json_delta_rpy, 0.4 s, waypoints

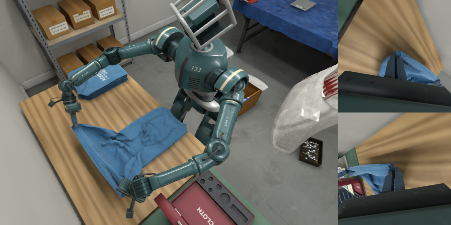R 662 -244 945, 30 55 -78, 6 -82 -56, 4. L 656 212 940, 22 -41 -88, 41 -78 47, 2. Base. Camera 696 541 1871, -39 -46 -80, -76 65 0

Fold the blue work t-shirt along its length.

{"right": {"position": {"x": -8.4, "y": -0.2, "z": 9.0}, "rotation": {"roll": 0.0, "pitch": 0.7, "yaw": 0.5}, "grip": 0.05}, "left": {"position": {"x": -8.5, "y": 0.4, "z": 9.9}, "rotation": {"roll": 0.3, "pitch": 0.4, "yaw": -1.0}, "grip": 0.00}, "base": {"forward": 0.1, "left": 0.0, "turn_left": 0.0}}
